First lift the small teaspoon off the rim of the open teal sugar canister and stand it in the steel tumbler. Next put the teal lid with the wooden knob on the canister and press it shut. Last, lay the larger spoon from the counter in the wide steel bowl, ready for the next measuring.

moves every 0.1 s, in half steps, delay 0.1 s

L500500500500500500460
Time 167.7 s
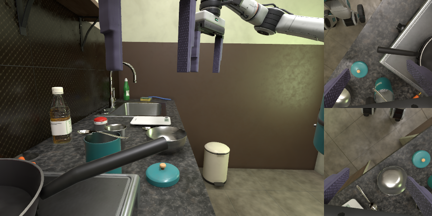C512 R539499397500600499428499431128e605449427 L499500314500600500429500430128e515435242

L497506508502496504460
L492518519505490509460
L488532535508482517500
L485542549512476525460
L484546559515472530460
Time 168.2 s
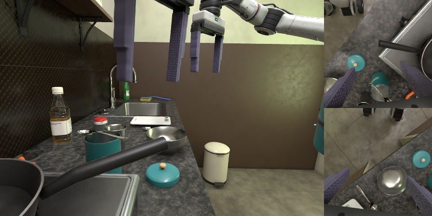C512 R539499397500600499428499430128e605449427 L496507321487599504439495421088e515431246

L483550567517470530460
L483552569517468530460e488458581
L483554571517468532471e468482595
L481556568519470532500e455506606
L475560564519470532500e446528615
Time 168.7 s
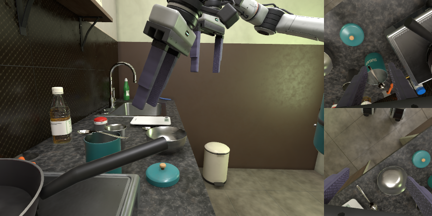C512 R539499397500600499428500430128e605449427 L492522339456590508467493406048e509423270

L468558555517472530500e445548611
L463556545517474526500e450564593
L465546531514480520500e460564562
L472534515509488513500e469556531
L483518506505494509500e481538510
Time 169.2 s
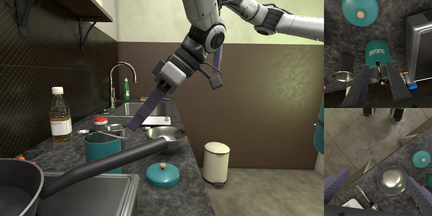C512 R539499397500600499428499430128e605449427 L483536350437578507488499401038e497438292

hold
hold
hold
L498504500
L488516501
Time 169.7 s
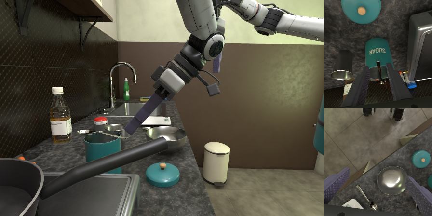C512 R539499397500600499428499430128e605449427 L482537350436576507489500401038e496440292

L478530502
L476534502
L480530502
L490518501
hold
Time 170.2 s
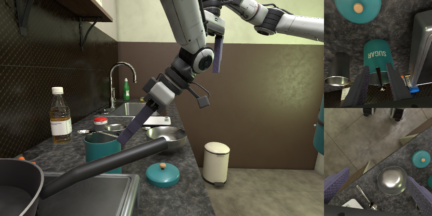C512 R539499397500600499428499430128e605449427 L477544350436576507489500401038e494444293

hold
L500498500500500498462
hold
L500500500
hold
hold
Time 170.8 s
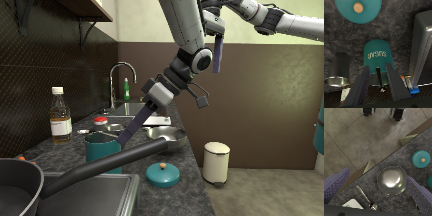C512 R539499397500600499428499430128e605449427 L477544351436577507489500401015e494444293

hold
L500498500
L500482500
L500466500
L500460500
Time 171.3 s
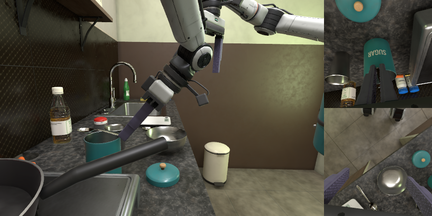C512 R539499397500600499428499430128e605449427 L477540351436577507489500401008e495442291

L500462500
L500476500
hold
L498500500500500502500
hold
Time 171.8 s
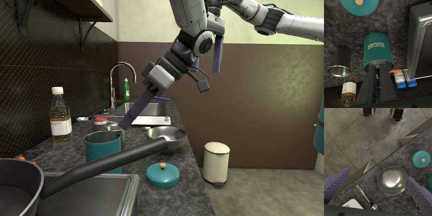C512 R539499397500600499428499430128e605449427 L477535351436577507489500401008e496440289

L500500500
L502498502502500498500
L503488506509494493500
L507478515516486485500
L511472535523478476500
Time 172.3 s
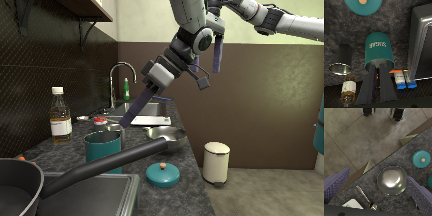C512 R539499397500600499428499430128e605449427 L478532352440580509494507400008e496439286

L515468554529472469500
L514466564534470465500
L510464565536468463500
L504464563536468463500
L500464560536468465500
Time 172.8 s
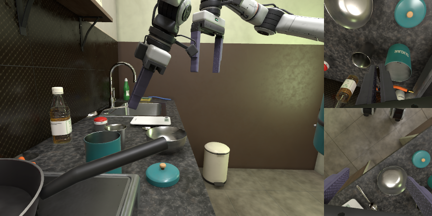C512 R539499397500600499428499430128e605449427 L481523369464591521530533410008e495440283

L497464554536468465500
L493464550536468463500
L487464545536470463500
L484466541536470465500e496512479
L482470534536468465500e500504478
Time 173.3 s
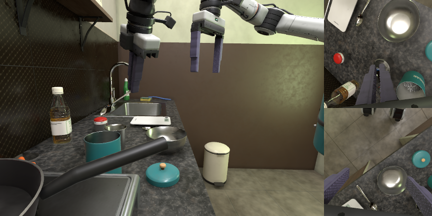C512 R539499397500600499428499430128e605449427 L478512383486589544567542438008e494445278

L481472530536468465500e500506476
L477482524536468463500e499510472
L474492517534468463500e497518468
L475500510531468467500e497522468
L478506504529472471500e501516468
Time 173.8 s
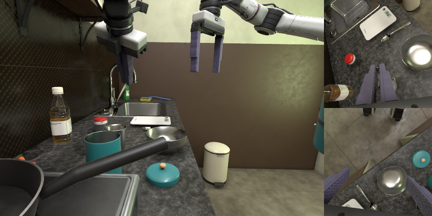C512 R539499397500600499428499430128e605449427 L472508389496573568593528475008e494448271

L484508502524480478500e502510478
L488506501516486485500
L494504499507492493500
hold
hold
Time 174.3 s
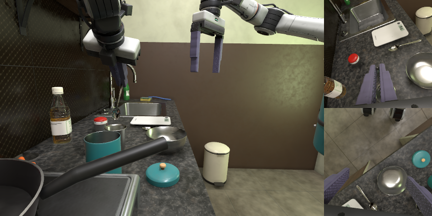C512 R539499397500600499428499430128e605449427 L469509389496564577598519490008e494450267

hold
L500518500
L500538502
L502558502e493512513
L502570500e492512515
L500576498e488526517
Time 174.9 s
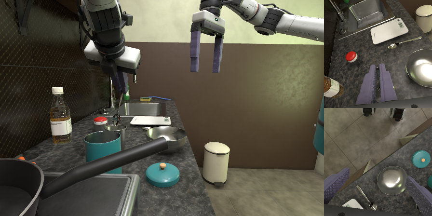C512 R539499397500600499428499430128e605449427 L469518390496564577598519489008e492453270

L500576498e489532511
L500564498e491530511
L500550500e493524509
L500534500e495514510
L500522500500500500530e497506510
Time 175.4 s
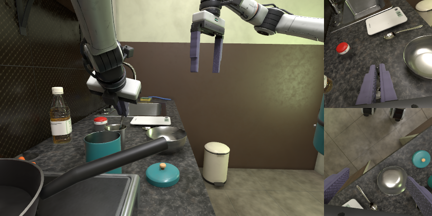C512 R539499397500600499428499430128e605449427 L469536389496564577598519490008e490460273

Le499500506
L500502500
hold
hold
hold
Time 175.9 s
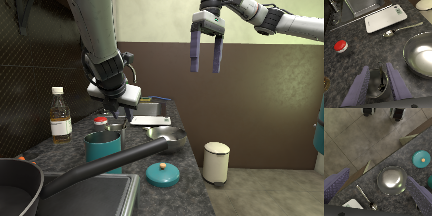C512 R539499397500600499428499430128e605449427 L469538389496564577598519490038e490460273

hold
hold
hold
hold
L501482492498500500500
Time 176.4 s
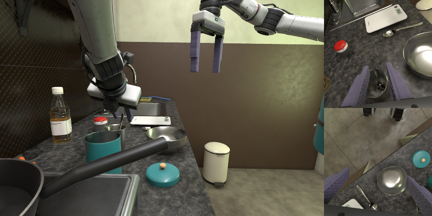C512 R539499397500600499428499430128e605449427 L469538389496564577598519490038e490460273

L504464480494502499500
L522458464482506500500
L540468446470508501500
L559498438462510502500
L571532433453512503500
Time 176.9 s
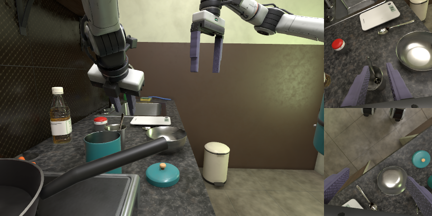C512 R539499397500600499428499430128e605449427 L475530380498575566597517482038e495445271

L575548431449514503500
L577548431449514503500
L575548429451512503500e520460558
L571548431451512503500e505488553
L556556443455512504500e490514557
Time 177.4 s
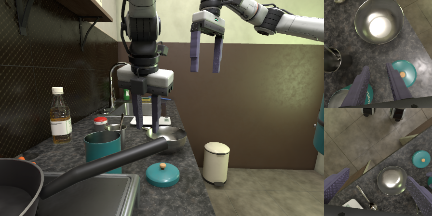C512 R539499397500600499428499430128e605449427 L496543362501597526593508465038e500432285

L538564460462512502500e483532565
L520556478474508501500e483538551
L507540491486504501500e483538528
L502520496494502499500e491522513
L500506500e498506504
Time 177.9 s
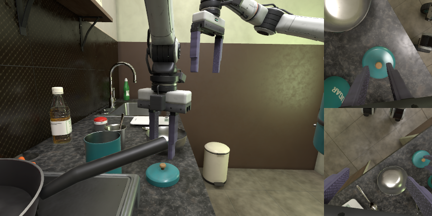C512 R539499397500600499428499430128e605449427 L503556354501600500590499457038e496440296

Le498504498
hold
hold
L500518500e494514503
L500536500e485534505
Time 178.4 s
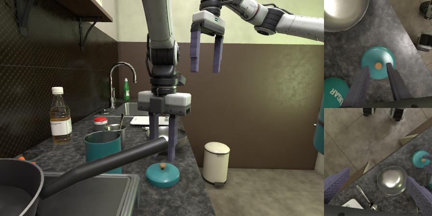C512 R539499397500600499428499430128e605449427 L503557354501600500590499457038e496441296

L500540500e487534509
L500532498e493522511
L500518498e497510508
L500506500e500504504
Le500502502
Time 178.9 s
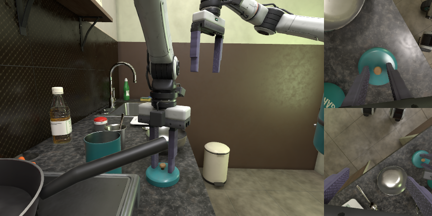C512 R539499397500600499428499430128e605449427 L503565354501600500590499457038e494447298

L500500500500500500462
hold
hold
hold
hold
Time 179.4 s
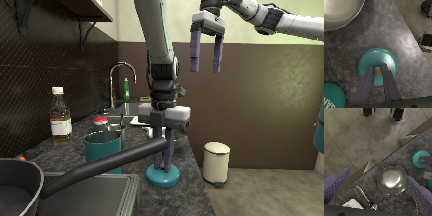C512 R539499397500600499428499430128e605449427 L503565354501600500590499457017e494447298

hold
L500496500
L500480500
L500456500
L500432500
L500418498
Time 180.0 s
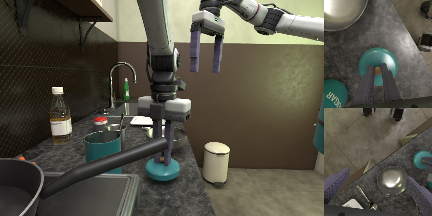C512 R539499397500600499428499430128e605449427 L503556354501600500590500457017e495442294

L500426498498500500500
L502446498
L502472500
L500492500
hold
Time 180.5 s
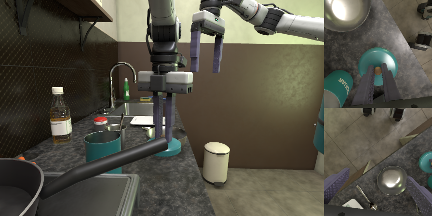C512 R539499397500600499428499430128e605449427 L504544353501600499590499457017e497437289

hold
L494480499
L484458500502500502500
L454454499504500504500
L422460496503500506500
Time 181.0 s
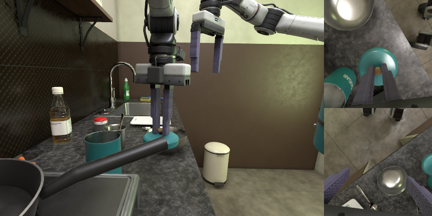C512 R539499397500600499428499430128e605449427 L499537353499600501590501457017e498435285

L402472496505500509500
L396482496505500509500
L398486498505500509500e489522485
L408490499505500509500
L432500501503500508500
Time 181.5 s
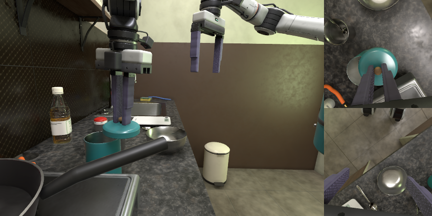C512 R539499397500600499428499430128e605449427 L472532352493600506590509457017e496440279

L458508502503498508500
L480506502
L494500499502500502500
L500500500
hold
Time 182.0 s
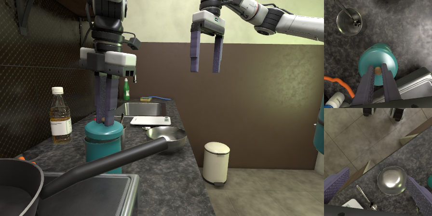C512 R539499397500600499428499430128e605449427 L466533352489599507590513458017e495441279

hold
hold
L498506502
L496514504
L496516504
L496512502
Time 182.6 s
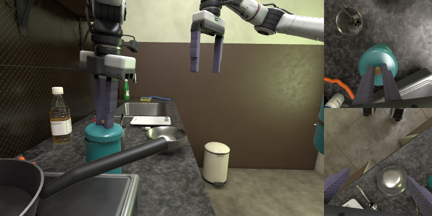C512 R539499397500600499428499430128e605449427 L465535353489599507590513458017e495442280

L494506503
L491504507
L491504505495500493500
L496504504491500487500
L496506502491500487500
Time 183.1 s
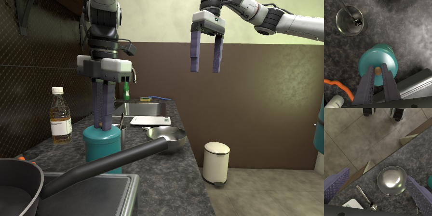C512 R539499397500600499428499430128e605449427 L464537354494600504590507457017e494444285

L498510502491500489500
L500512500495500493500
L500516500
L500520500
L500522500
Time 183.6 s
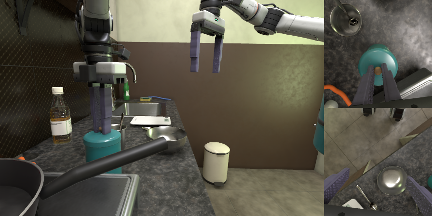C512 R539499397500600499428499430128e605449427 L463539354500600500590500457017e493446289

L500522500
L500522500500500498500
hold
hold
L500514500
L500508500500500498521
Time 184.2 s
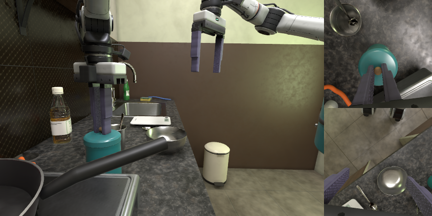C512 R539499396500600499428499430128e605449427 L463539354500600500590500457017e493446290

L500506500
hold
hold
hold
hold
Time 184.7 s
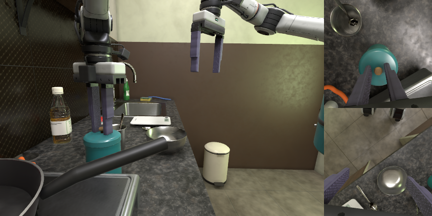C512 R539499397500600499428499430128e605449427 L463539354500600500590500457038e493446290

hold
hold
R495502510503494508460 L500490498
R488508523508486519460 L502470498
R479522548511478527460 L506446497
R471534571515472534500 L515434491
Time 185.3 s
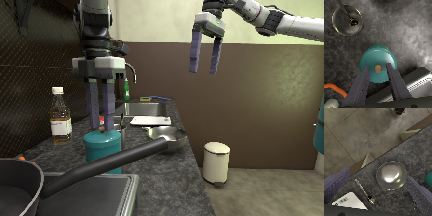C512 R536502402487599504436495423114e610451431 L464533354501600500590499457038e494443288

R463542587516470538460 L526438483
R463542593518468540460 L535452475
R463542593518468542465 L530468477
R463546591518468542500 L522480484
R463554585516470538500 L513492493
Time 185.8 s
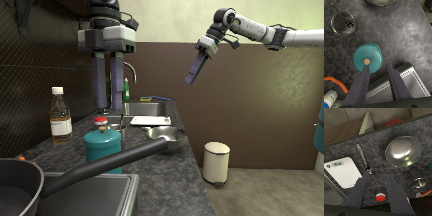C512 R525513427450586509465490407038e630466444 L471521349500600500590500457038e497437279

R464560575514472536500
R464568563515476532500 L500502500
R467576553513480527500
R470582539510482523500
R475586530508486521500 L500500500
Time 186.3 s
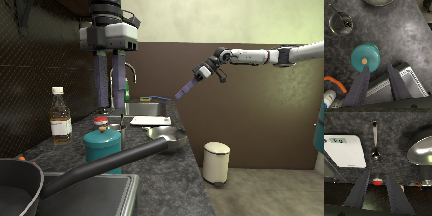C512 R516533443427568504490495401038e641484446 L472521348501600500590499457038e497437279

R476588520506490517500
R477590512505492513500
R479588504503494508500e477532490
R482584502501496506500e469510493
R484564500501498506500e466498495
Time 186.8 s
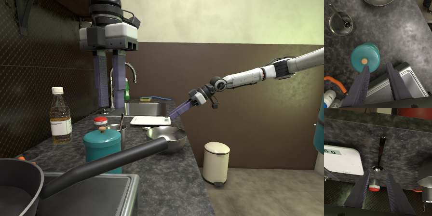C512 R510556445420559501498499400038e637494444 L472521348500600500590499457038e497437279

R490544499502498504500e474498495
R496522500
hold
hold
hold
R484512500e474492495
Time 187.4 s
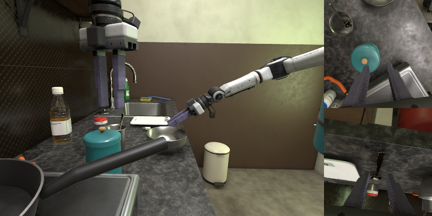C512 R509562445418558500499499400038e633493443 L472521348501600500590499457038e497437279

R470522501e453488489
R466522501e445480486
R472518503e445474486
R484508502e467482491
R496502502
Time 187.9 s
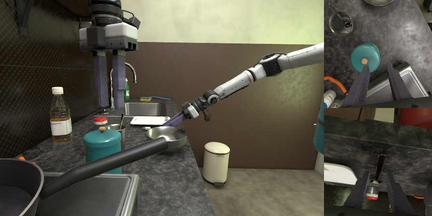C512 R502567445418558500499499400038e621488440 L472521348501600500590499457038e497437279

hold
R500502500500500500461
hold
hold
hold
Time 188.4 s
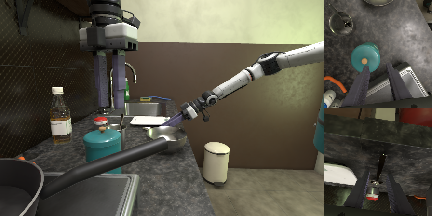C512 R502567446418558501499499400035e621488440 L472521348501600500590499457038e497437279

hold
hold
R500498500
R502484500
R502466500e509476509
